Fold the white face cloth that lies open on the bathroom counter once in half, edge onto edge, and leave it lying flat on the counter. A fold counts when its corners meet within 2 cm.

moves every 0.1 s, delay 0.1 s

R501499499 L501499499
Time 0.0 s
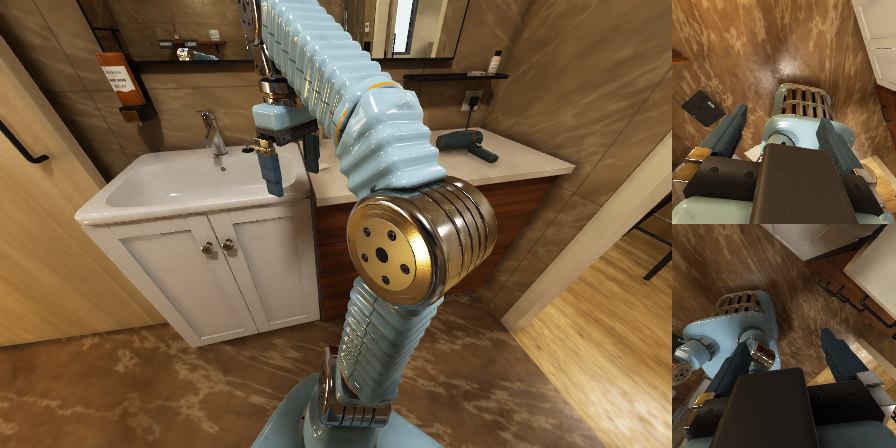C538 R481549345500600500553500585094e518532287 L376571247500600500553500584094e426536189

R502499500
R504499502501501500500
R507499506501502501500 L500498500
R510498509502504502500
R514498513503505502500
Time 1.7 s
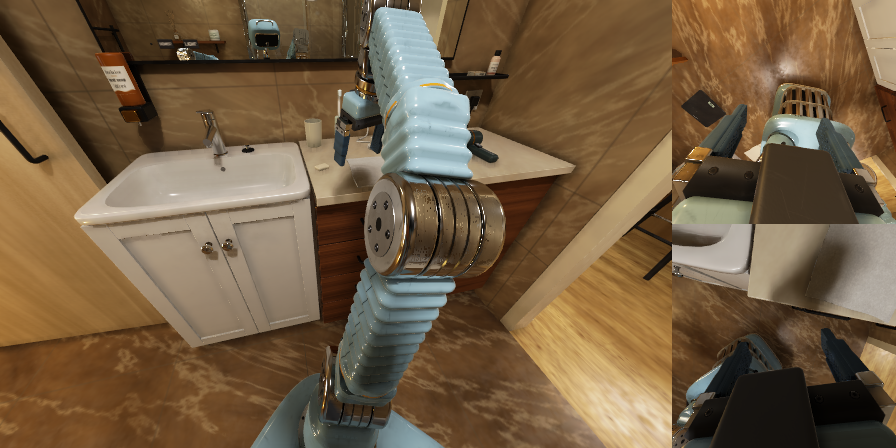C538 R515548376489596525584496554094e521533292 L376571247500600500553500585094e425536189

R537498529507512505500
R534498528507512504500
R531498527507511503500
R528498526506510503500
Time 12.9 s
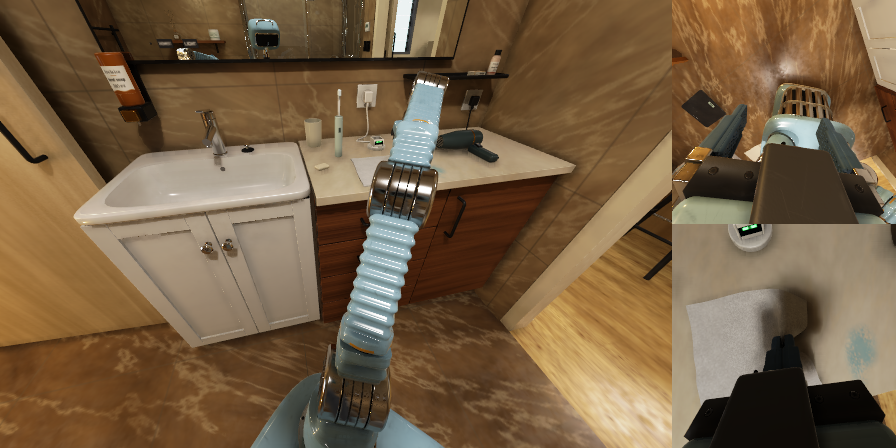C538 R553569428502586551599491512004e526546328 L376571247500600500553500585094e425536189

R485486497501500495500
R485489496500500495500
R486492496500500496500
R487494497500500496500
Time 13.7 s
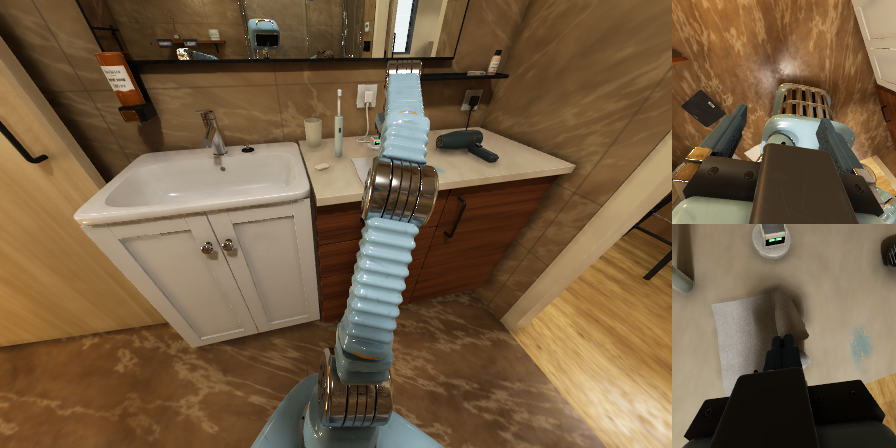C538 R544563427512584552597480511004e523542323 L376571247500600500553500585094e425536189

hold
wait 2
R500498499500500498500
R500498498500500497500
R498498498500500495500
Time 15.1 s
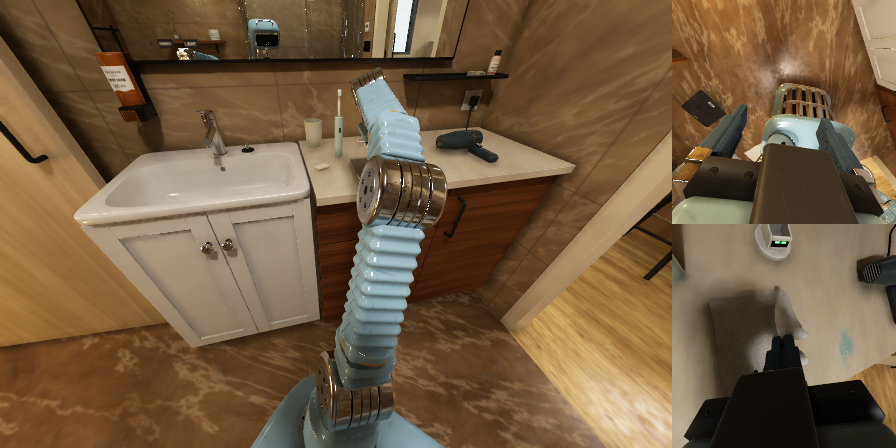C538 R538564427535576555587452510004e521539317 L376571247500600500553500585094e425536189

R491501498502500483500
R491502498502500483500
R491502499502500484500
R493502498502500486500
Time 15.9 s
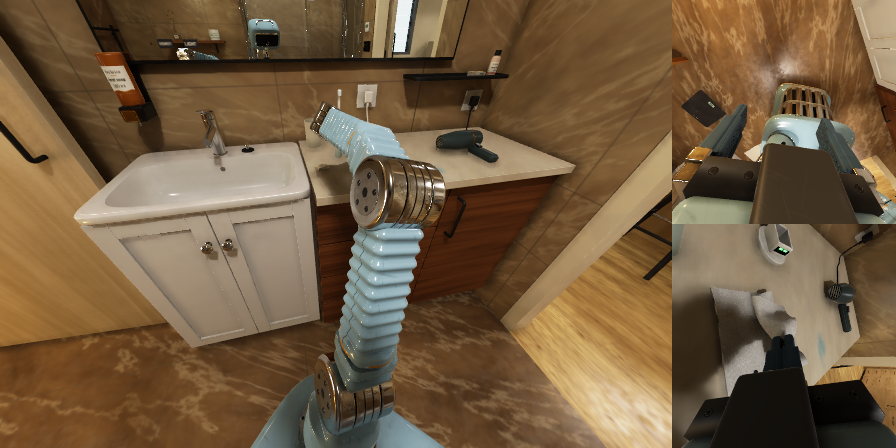C538 R532567426562553558560421507004e520538316 L376571247500600500553500585094e426536189

R499500499500500496500
hold
R500498499
hold
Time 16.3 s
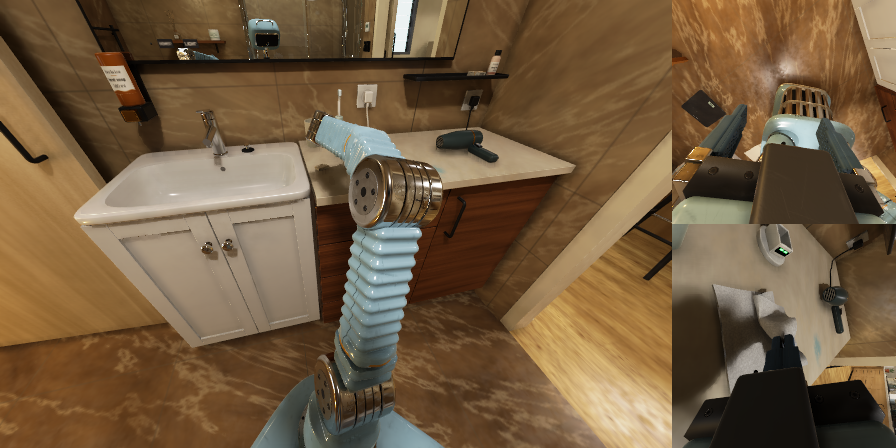C538 R531568426565549558556417507004e519539316 L376571247500600500553500585094e426536189

hold
R500499499
R499500499500500501500
R498502499500500503500
R497504498500500505500
R497505498500500506500
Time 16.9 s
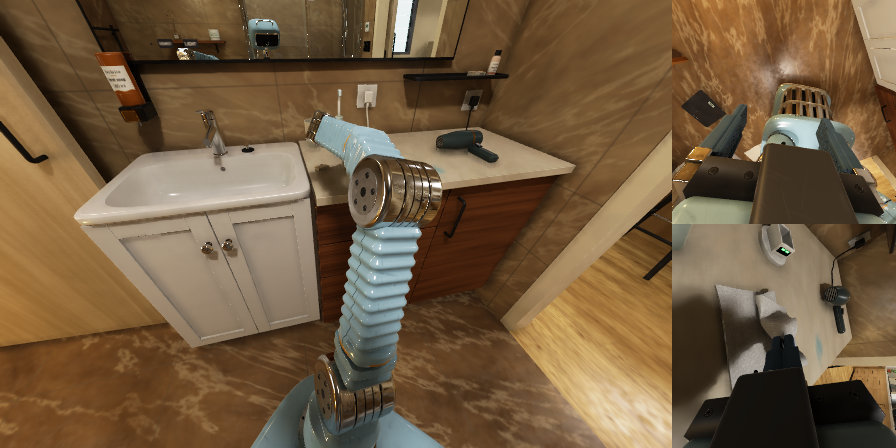C538 R531569426564550558557418507004e519539316 L376571247500600500553500585094e426536189

R496506499499500507500
R496506499499500507500
R496506499499500507500
R497505498499500506500
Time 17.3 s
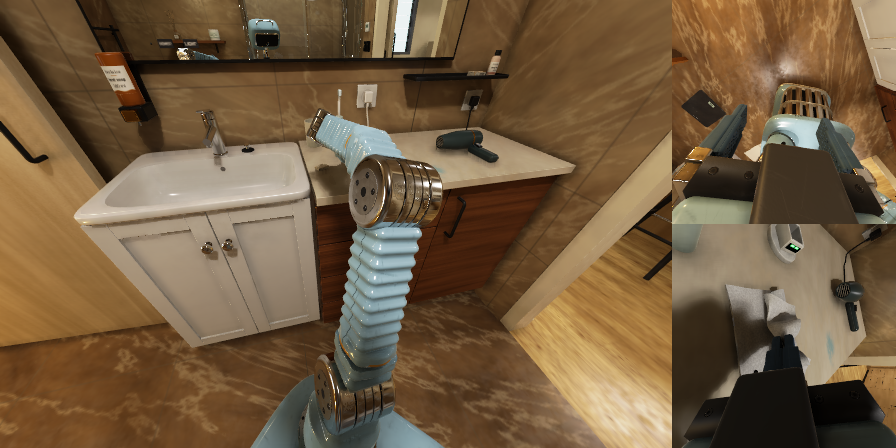C538 R529572426560556558564423507004e519539316 L376571247500600500553500585094e426536189

R497504498499500506500
R497503499500500505500
R498501499
R499500499
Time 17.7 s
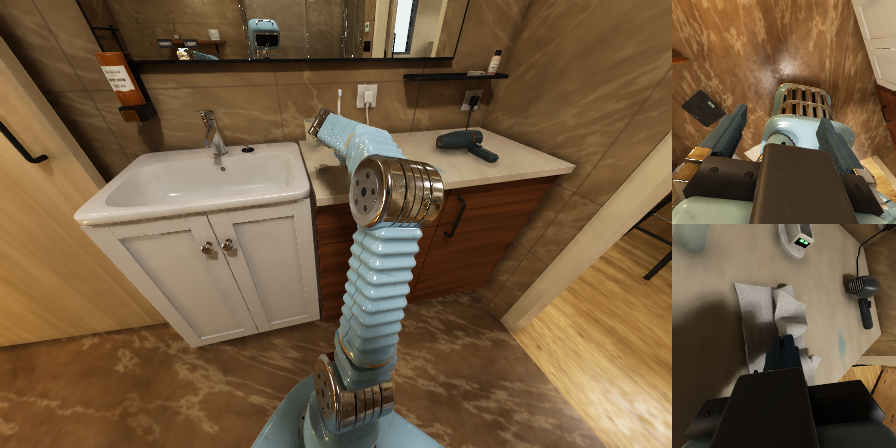C538 R528574426556560557570429508004e520538316 L376571247500600500553500585094e426536189

hold
hold
hold
R500498499500500501514
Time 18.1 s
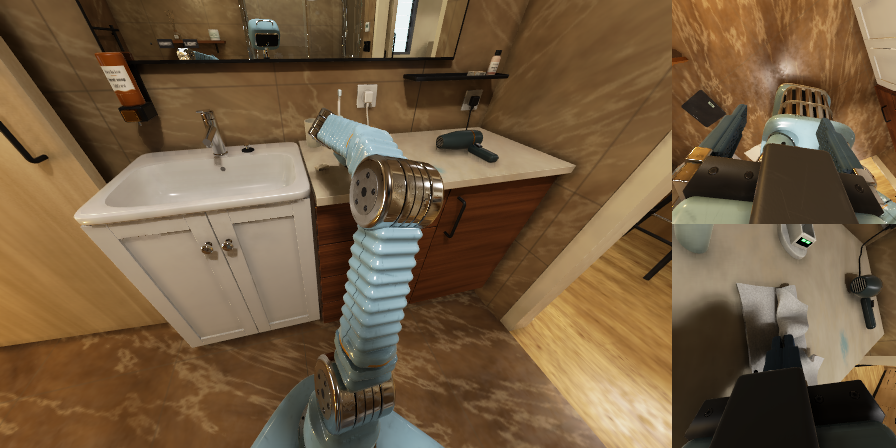C538 R527574426555561557570429508004e520538316 L376571247500600500553500585094e426536189

R499497499500500501516
R498495498
R497494498500500500506
R498494498
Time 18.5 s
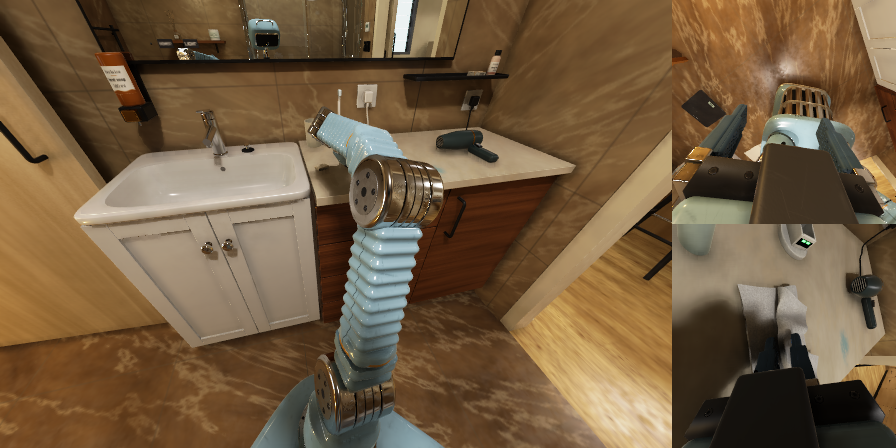C538 R527574426555561557570430508026e520538316 L376571247500600500553500585094e426536189

R499496498
R499496498
R498494497500500501504
R497491497500500503500
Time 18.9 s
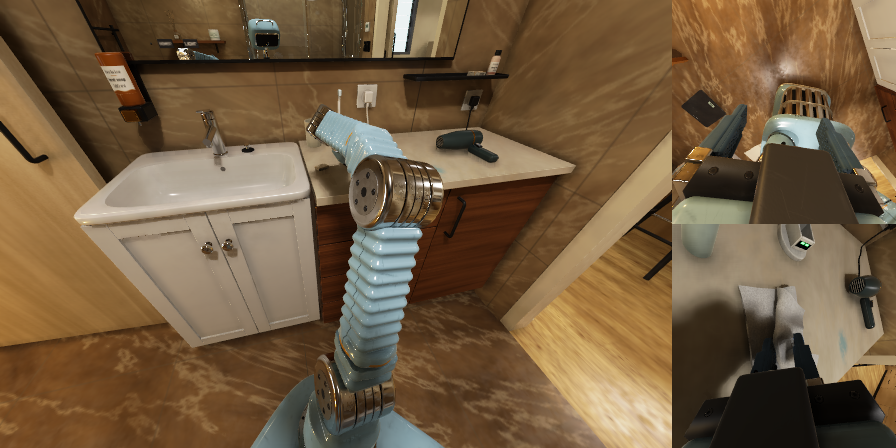C538 R526573426555561557570429508030e519538316 L376571247500600500553500585094e426536189

R497488496500500505504
R496485495499500506500
R495484495499500508500
R495484496499500510500
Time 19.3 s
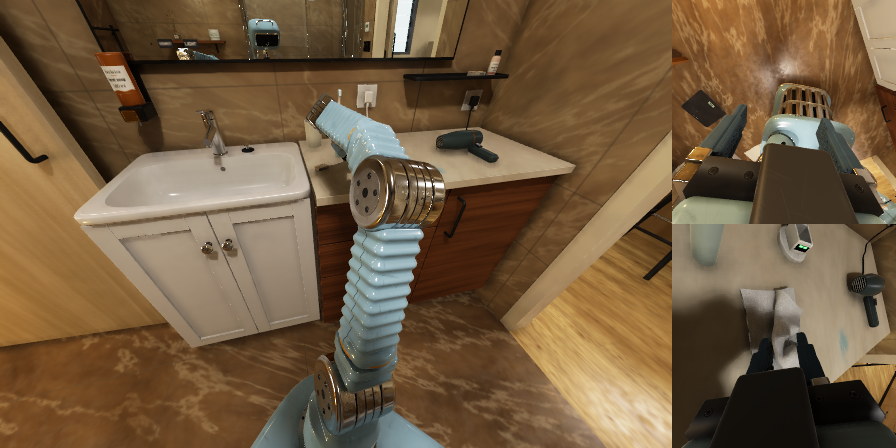C538 R524568424551565556575434508034e520538315 L376571247500600500553500585094e426536189

R497485497499500511500
R500487496498500512500
R503489496497500514504
R507490495496500515500
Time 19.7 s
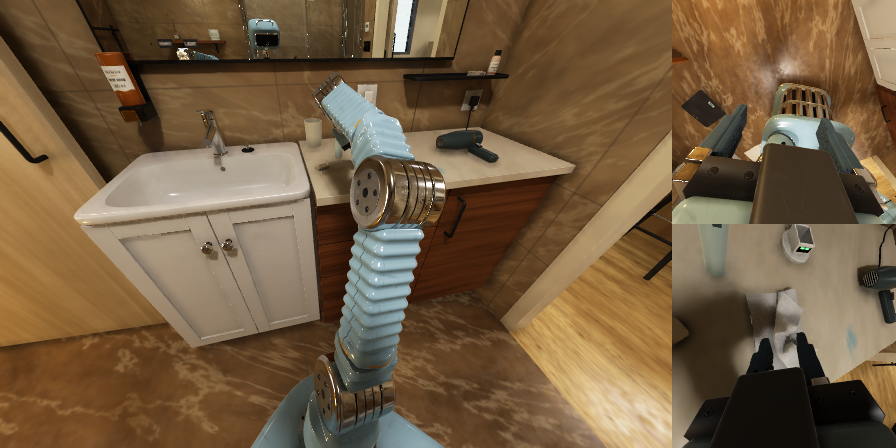C538 R523563423540573555584447510034e520538315 L376571247500600500553500585094e426536189

R510490493496500516497
R512491492496501516500
R515492491496501516500
R516493491496501516500
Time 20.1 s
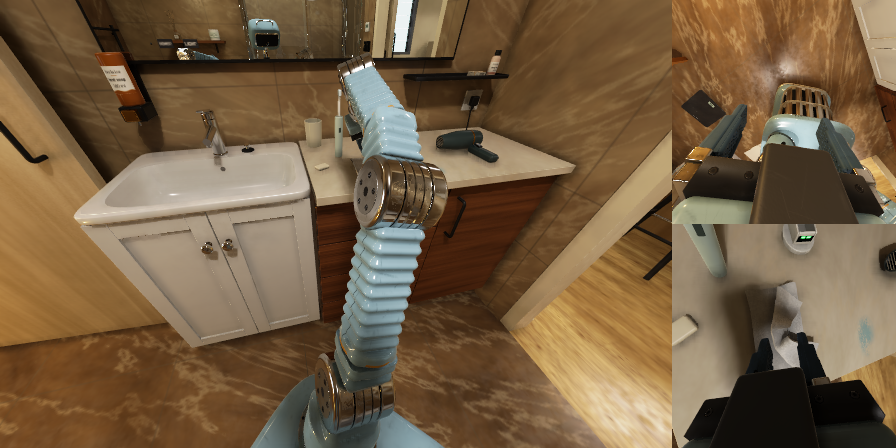C538 R527560421523583551594467511035e521539316 L376571247500600500553500585094e425536189

R518494490496501515500
R520495492496501514500
R520496493496500513500
R519497494497500511500
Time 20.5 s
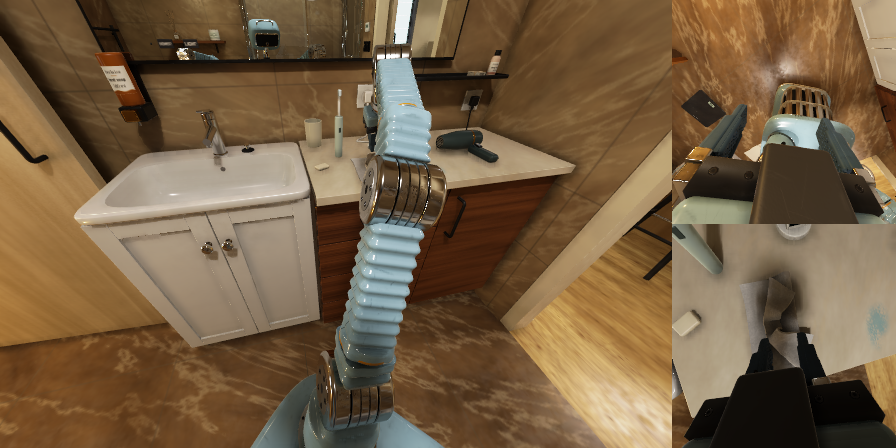C538 R534559418506589546599487511035e522540318 L376571247500600500553500585094e425536189

R516497494497500509500
R512497495498501506500
R507498497499500504500
hold
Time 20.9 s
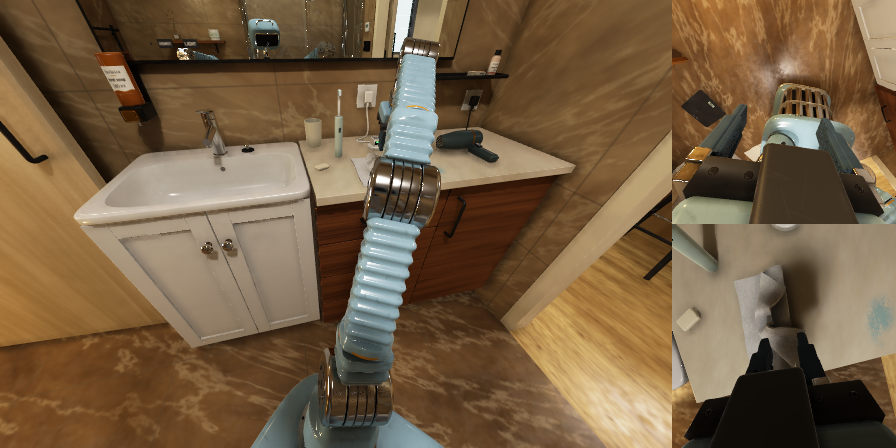C538 R540558416496590543599499511035e523542322 L376571247500600500553500585094e425536189

R501498499
hold
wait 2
R501499500
R502501502500498500500
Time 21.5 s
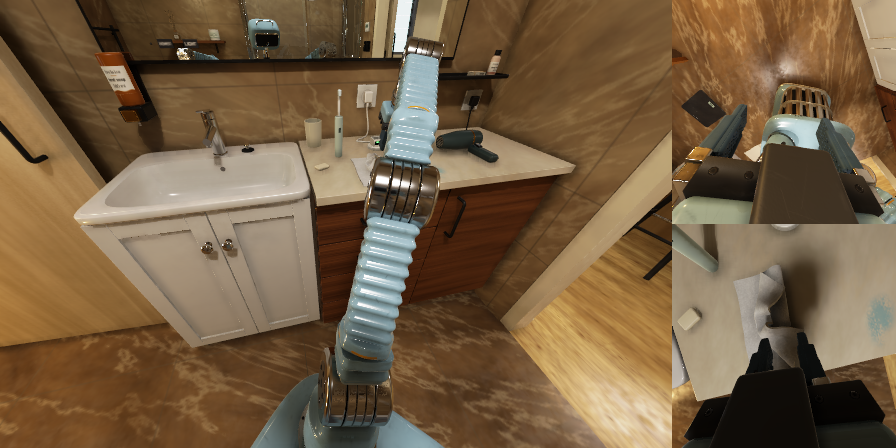C538 R540558416495590543599500512035e524543323 L376571247500600500553500585094e425536189

R504503504501496500500
R505505505502494501500
R506507507502492501500
R507509510502491501500
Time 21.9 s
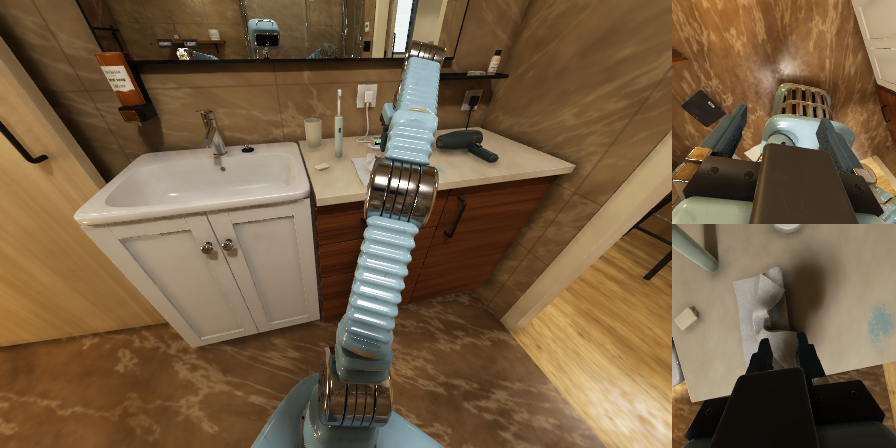C538 R541560418493590543599500517035e524543324 L376571247500600500553500585094e425536189

R508511512503490501500
R508511512503489501500
R507510511503489501500
R506510510503490501500
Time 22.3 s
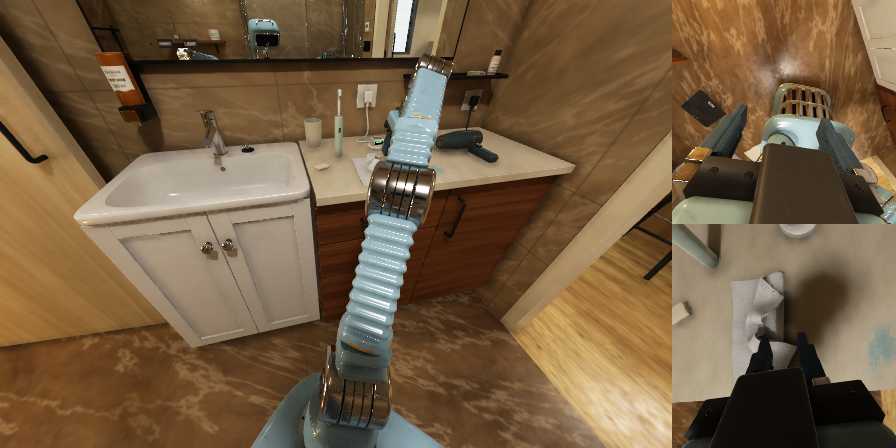C538 R544565422485588544595501530035e526547329 L376571247500600500553500585094e425536189

R506509508503491500500
R506507506502492500500
R504503504502495500500
R502501502501497501500
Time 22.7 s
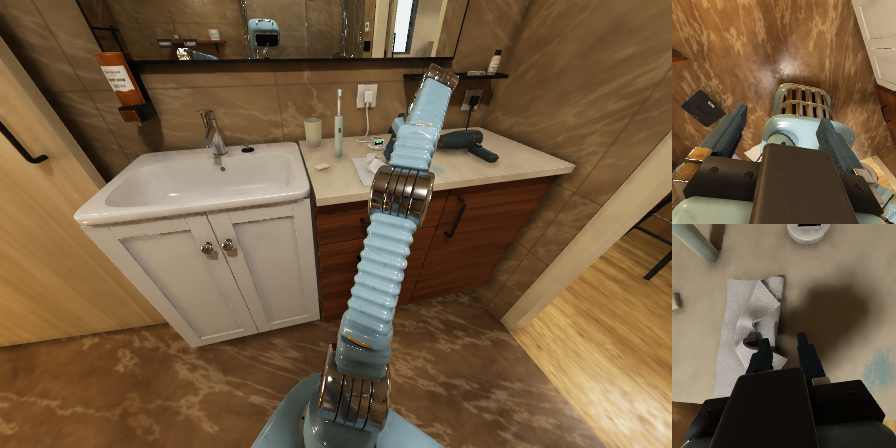C538 R546569426479587545591500542035e528550333 L376571247500600500553500585094e425536189

R500499500
R501499499500499500500
hold
hold
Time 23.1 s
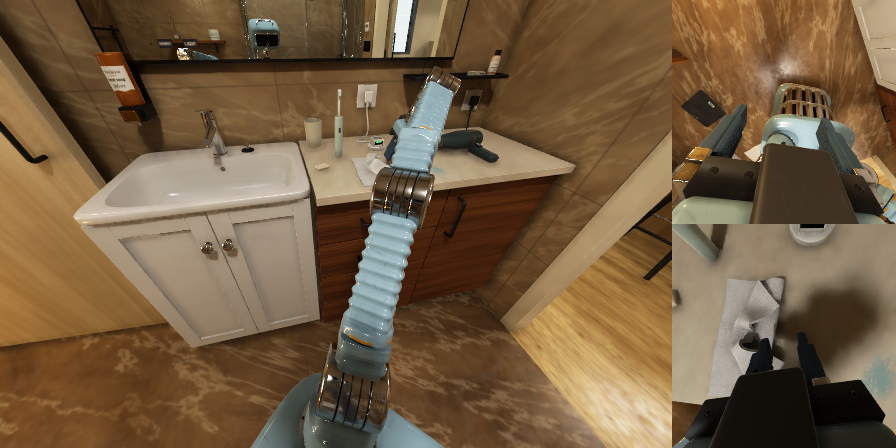C538 R547570427477586545589500545035e529551334 L376571247500600500553500585094e425536189

R500498499
R500498498
R501498498500501501500
R502497496499503502500
R504498494498504503500
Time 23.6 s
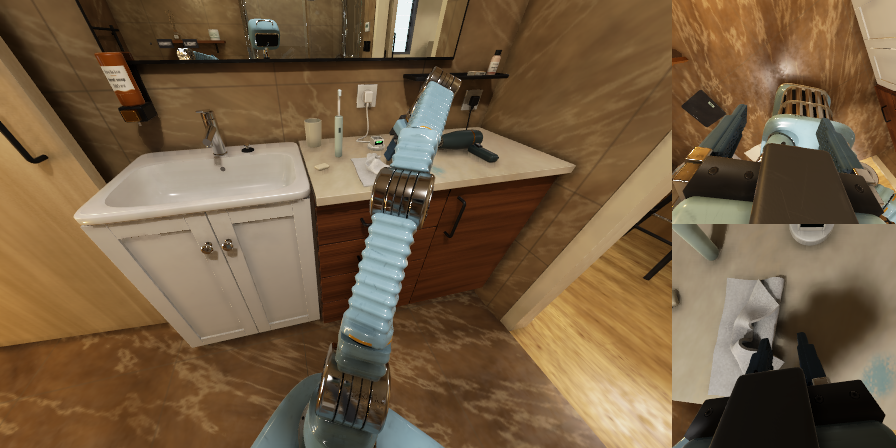C538 R547570427477586545590501544035e529551334 L376571247500600500553500585094e425536189

R505498493496505504500
R506499492495507505500
R505499491495508506503
R505500489494508508500
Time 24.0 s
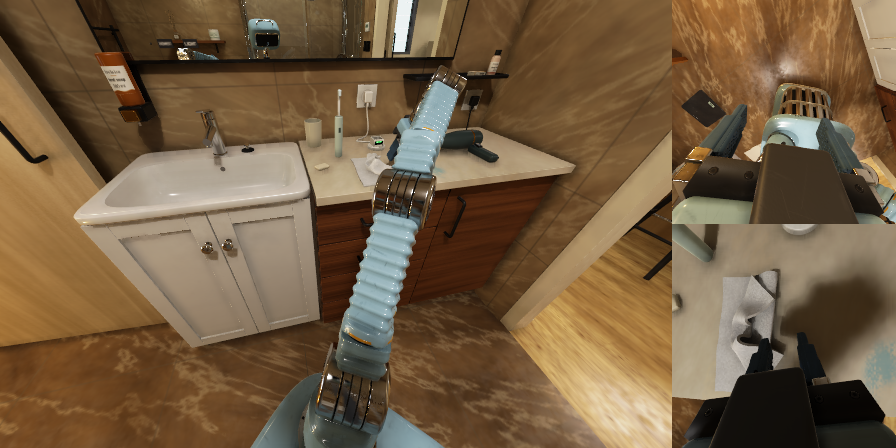C538 R549570424476587542593508536036e530552335 L376571247500600500553500585094e425536189

R506500488494509510495
R506502489493509511500
R504501489493510512500
R503501490492509513500
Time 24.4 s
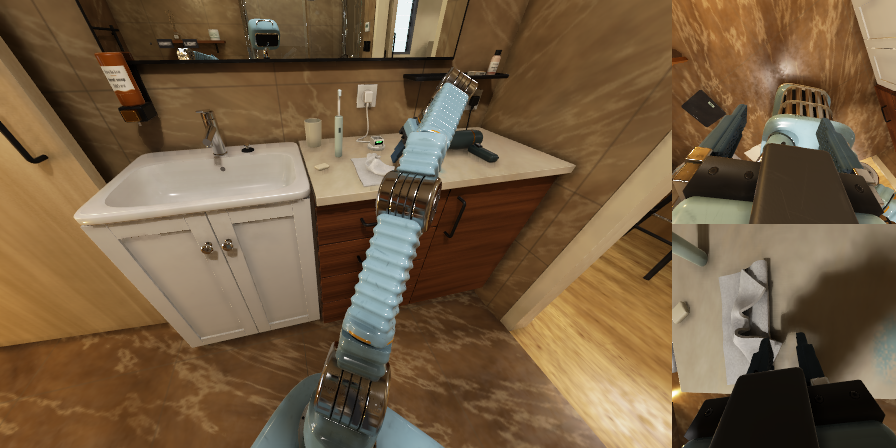C538 R551571420469587538594524523033e533553335 L376571247500600500553500585094e425536189

R501502490492509514500
R500502492492508515500
R499501494493508515496
R499502497493507515500
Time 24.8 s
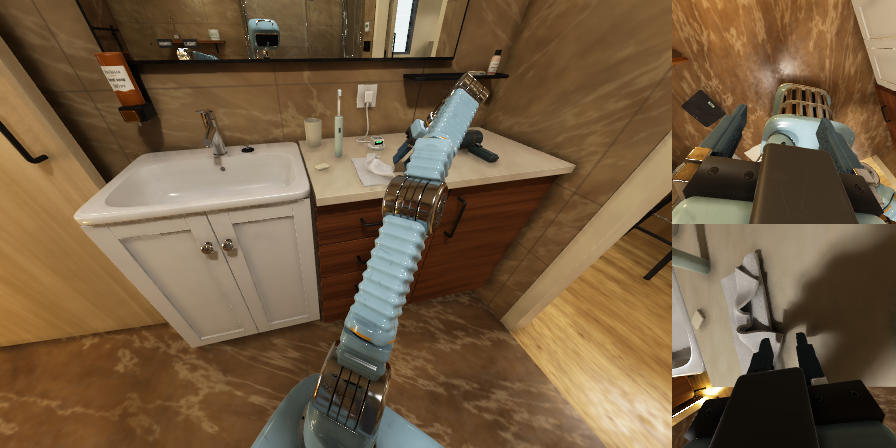C538 R551572417457584533590543508033e537556337 L375571247500600500553500585094e425536189

R498502499494506515500
R497503499495505515500
R497503499496505515500
R496502499497504513500
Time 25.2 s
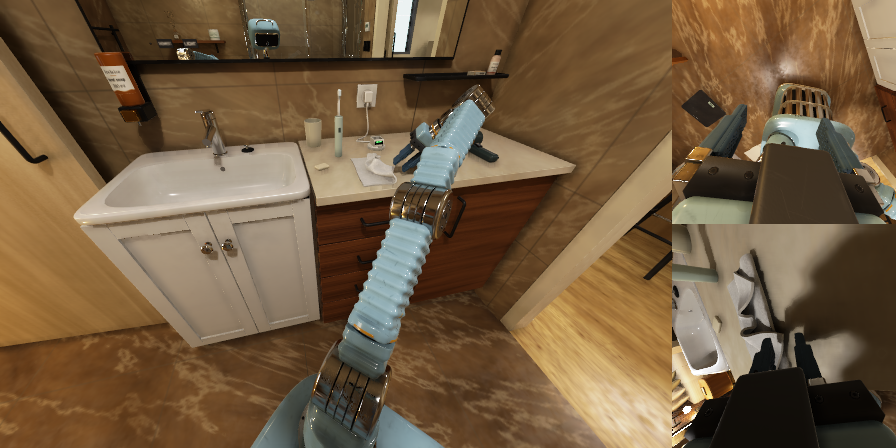C538 R550574417443576531579561497029e541561339 L376571247500600500553500585094e425536189

R497502500497503512497
R498501500498503510500
R498501500498502507500
R498500500499501505500
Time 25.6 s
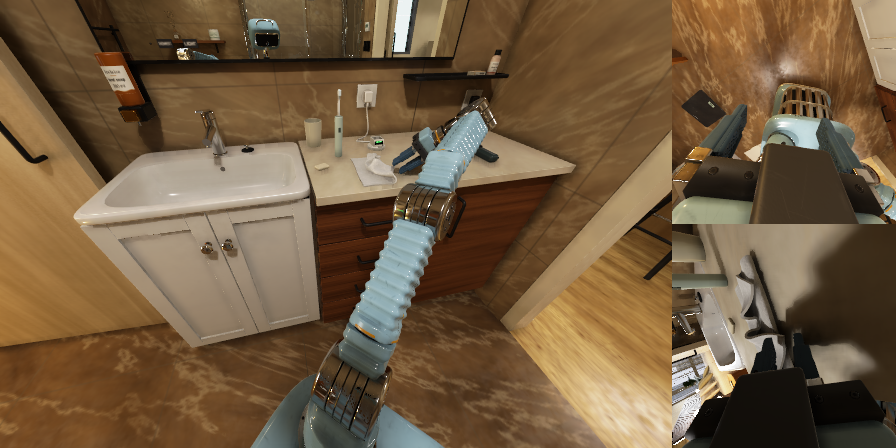C538 R549575417433567532569572491026e543562339 L375571247500600500553500585094e425536189

hold
hold
R500498499
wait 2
R499499499
R498500499
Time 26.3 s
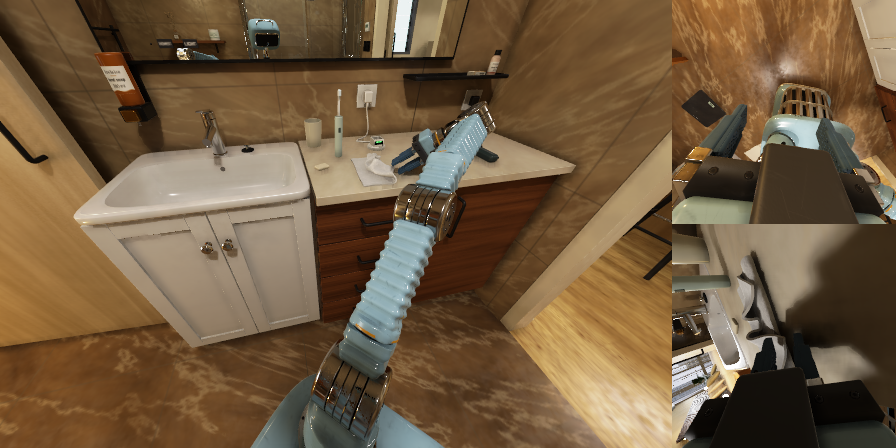C538 R549575418431566531566574490026e543562339 L375571247500600500553500585094e425536189

R495499501
R494499502
R492498502
R491498501
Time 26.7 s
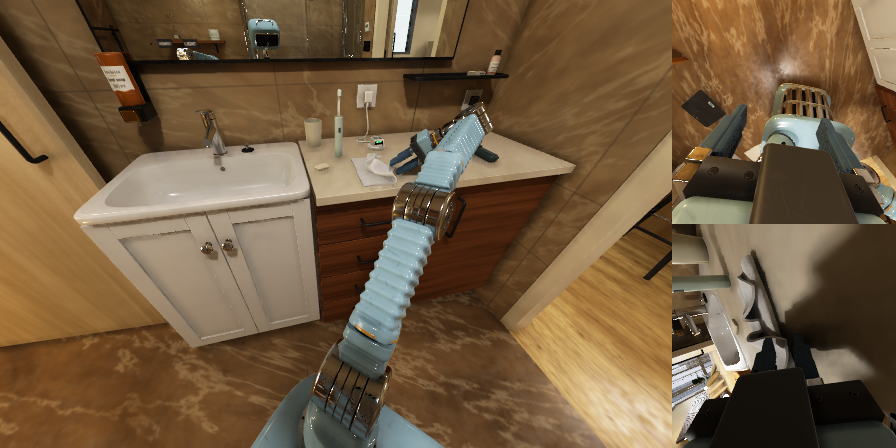C538 R547576419431566531566574490026e542561339 L375571247500600500553500585094e425536189

R491498501
R493499501
R495499501
R496499500
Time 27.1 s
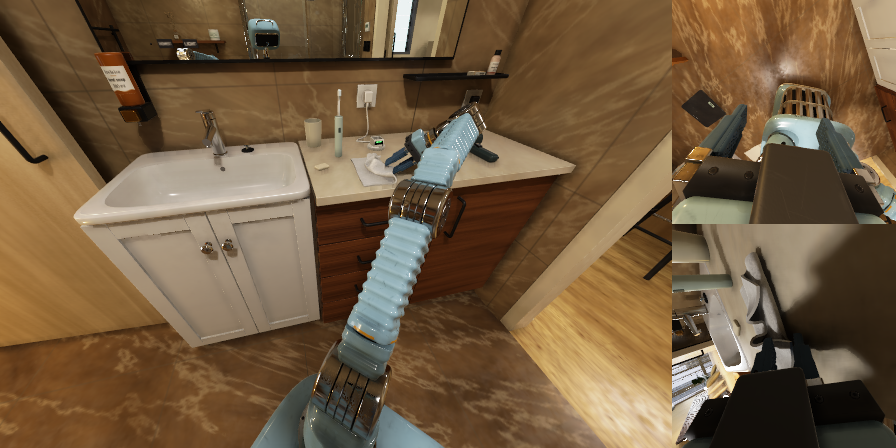C538 R544576419431566531567574490026e540559338 L376571247500600500553500585094e425536189

hold
hold
hold
R499499499500500501495
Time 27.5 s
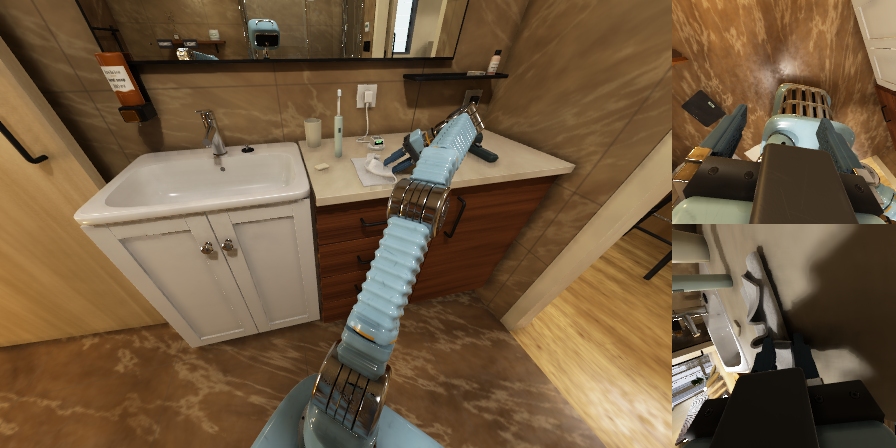C538 R543576420432566531567574490026e539559338 L375571247500600500553500585094e425536189

hold
hold
hold
R501498499500500500495
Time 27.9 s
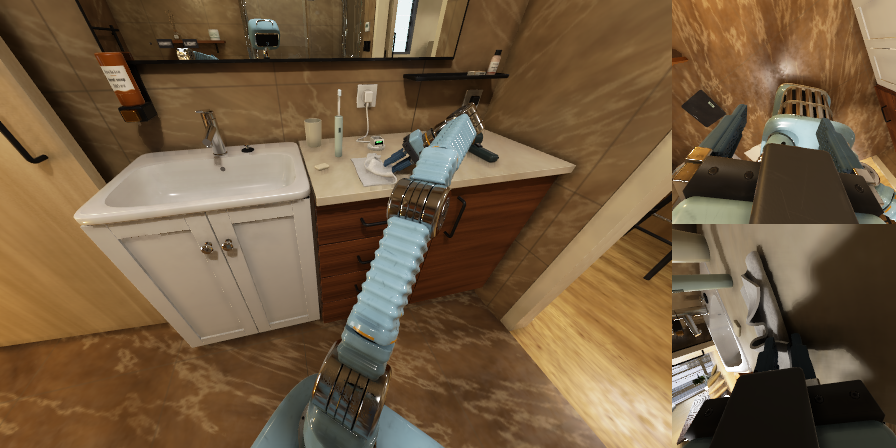C538 R543576420431565531566574490021e539559338 L375571247500600500553500585094e425536189

hold
R500499499500500500495
R500499498
R500499498
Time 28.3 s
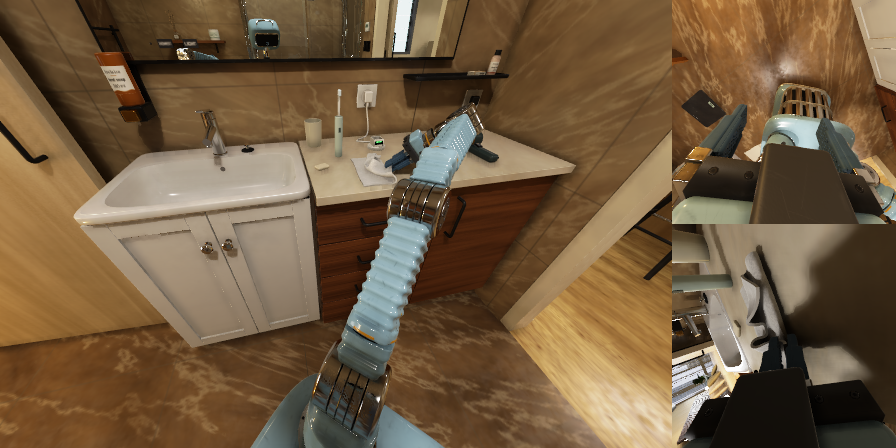C538 R543577420431565531566574490011e539559338 L376571247500600500553500585094e425536189

R500499499
hold
R500499499500500500497
hold
hold
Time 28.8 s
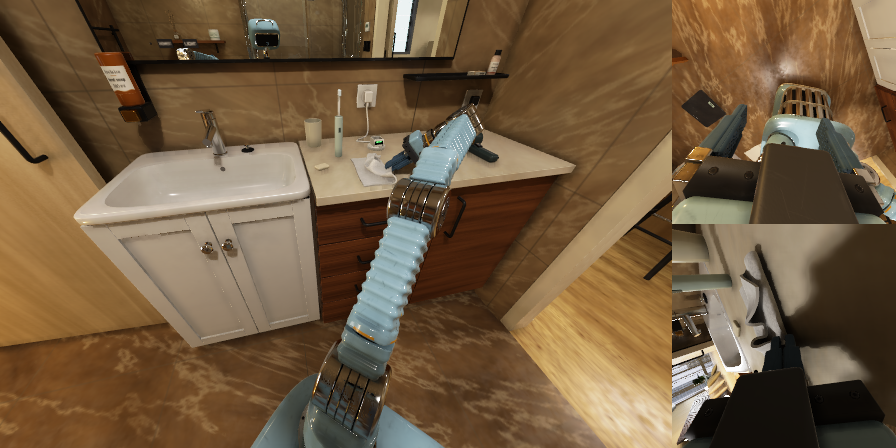C538 R542577420431566531566574490006e539559338 L376571247500600500553500585094e425536189

hold
R500498499500500500495
hold
hold
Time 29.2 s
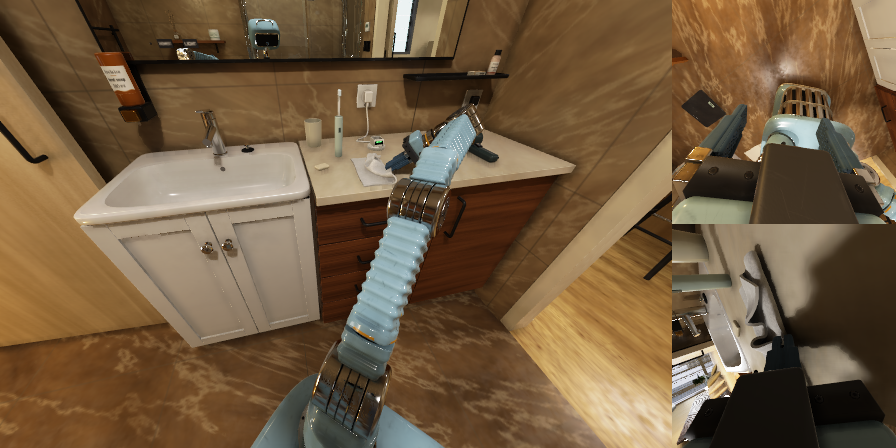C538 R542577420431566531566574490003e539559338 L376571247500600500553500585094e425536189

hold
R500498499501500500500
R500498499501500499500
R500496498502499498500
R500495498502498497500
R500494498503496496500
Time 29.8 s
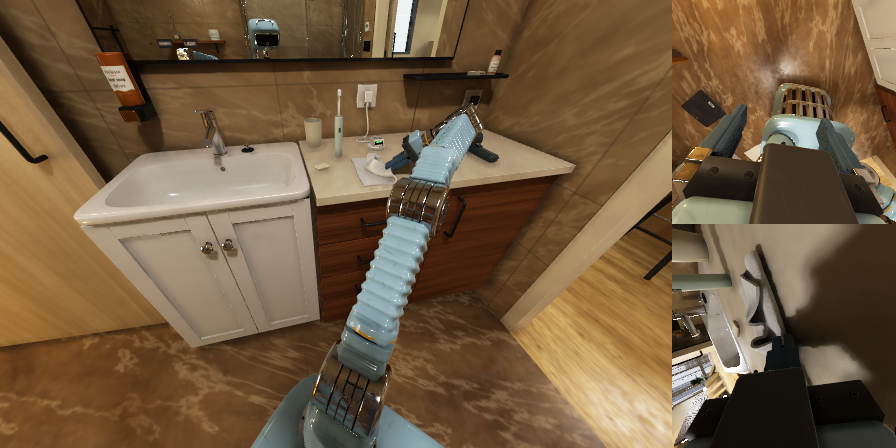C538 R542577420432566532567573491003e539558337 L375571247500600500553500585094e425536189

R500493499504495494500
R500491499506493493500
R499489498507492491500
R499488496508490489500
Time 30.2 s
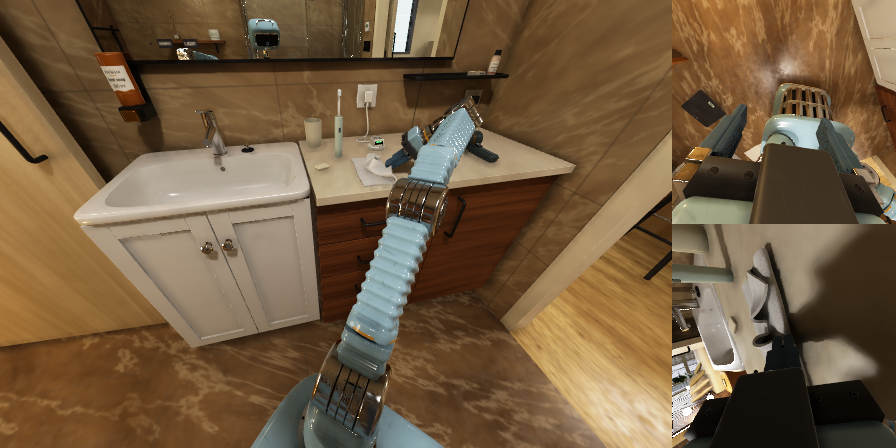C538 R542575420435569531573569499003e539559338 L375571247500600500553500585094e425536189

R498487495509490488500
R497488495509489487500
R496489495510489487500
R496489494510488487500
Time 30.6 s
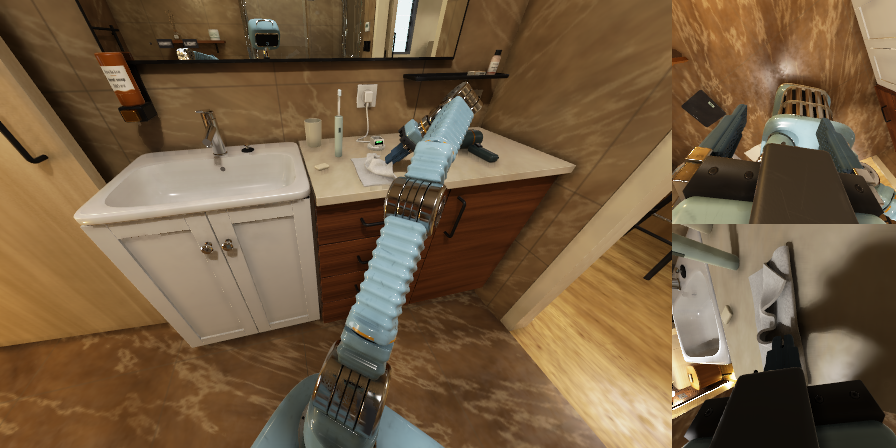C538 R541570418442576531582555517002e537558338 L375571246500600500553500585094e425536189

R495489493510488487500
R495489492509489486500
R494489492509489486500
R494489491510489487500
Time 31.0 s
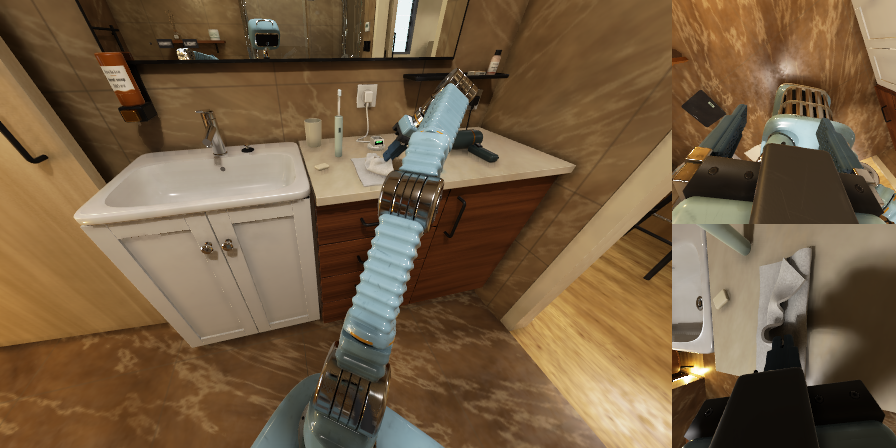C538 R539567416452581532586537536002e533552334 L376571247500600500553500585094e425536189

R494491492510488487500
R493492491510489487500
R493492491509489486500
R493493490509489486500
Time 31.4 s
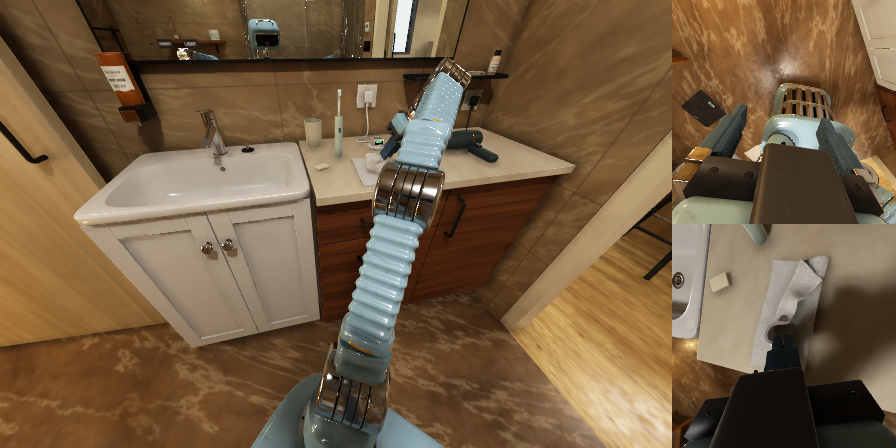C538 R537564414461585536583516553002e528545326 L376571247500600500553500585094e425536189

R493495490510488486500
R492496490510488487500
R491496490510489487500
R491497490509489487500
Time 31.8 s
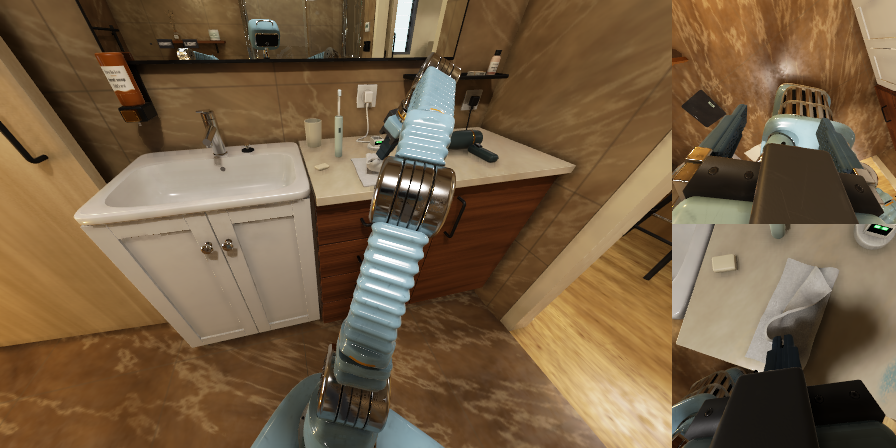C538 R534563410471586542575493566002e525539315 L376571247500600500553500585094e425536189

R491499490510489486500
R492500490510489486500e493490472
R492500490510489487500
R492502491509489487500
